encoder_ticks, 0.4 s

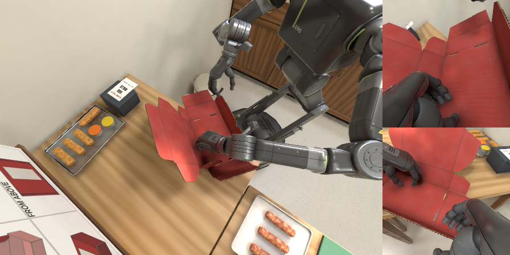R joints 44 18 -49 120 37 -98 78, 386 24 959, -21 43 -88, 97 0 -23, 46, tips 15 17 124, 21 77 126, 4 77 125, -13 78 121, -27 80 110. L joints 62 48 -68 83 93 -56 -37, 521 213 877, 0 0 -100, -47 88 0, 26, tips 20 -27 123, 22 -66 124, 4 -68 124, -12 -70 121, -26 -71 109. Torso joints 321. Base. Camera 682 444 1539, -15 -45 -88, -94 34 -1
2550,2250,1488,3418,2465,930,2938,46,15,17,124,21,77,126,4,77,125,-13,78,121,-27,80,110,2751,2598,1272,2997,3105,1414,1623,26,20,-27,123,22,-66,124,4,-68,124,-12,-70,121,-26,-71,109,321,0,0,2048

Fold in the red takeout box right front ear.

2543,2255,1482,3437,2450,930,2943,46,15,17,124,21,77,126,4,77,125,-13,78,121,-27,80,110,2746,2599,1270,2994,3102,1418,1618,23,16,-30,123,21,-67,124,4,-68,125,-12,-70,121,-27,-71,110,321,0,0,2048
